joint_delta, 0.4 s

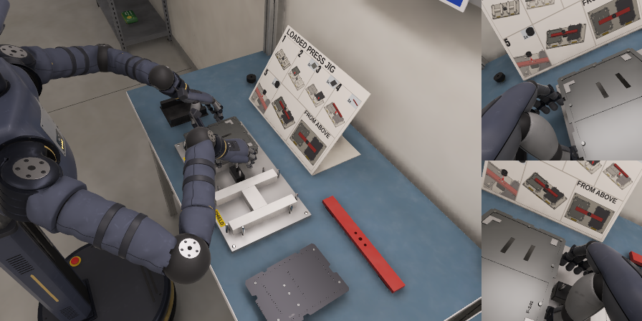R joints 67 48 -78 115 42 -68 81, 546 -128 63, 2 26 -97, 100 -8 0, 68, tips 15 6 124, 21 88 125, 4 88 125, -12 89 122, -27 87 110. L joints 59 34 -68 112 35 -79 79, 547 57 63, 2 -26 -97, -100 -7 0, 67, tips 15 -6 124, 22 -88 125, 4 -88 125, -12 -89 122, -27 -89 109. Torso joints 680. Base. Camera 239 -804 897, 29 60 -75, 89 -46 -1

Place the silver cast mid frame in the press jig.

R497497499501495500505501t506499501i500500501m500500500r500500500l499503499 L498498498500498503499500t504501500i500501500m500500500r500500500l499498499 B500500500
